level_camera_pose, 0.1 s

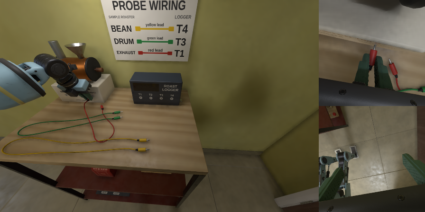R 448 200 22, 0 100 0, 100 0 -7, 110. L -374 331 454, 2 93 37, 100 0 -6, 11. Base. Head 4 40. Camera 390, 0 65 76, 100 0 0
R612550256500600500600500493110 L407583364502593537600500494011 B500500500 E500500

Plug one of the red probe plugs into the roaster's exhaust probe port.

L407583366502593537600500494000
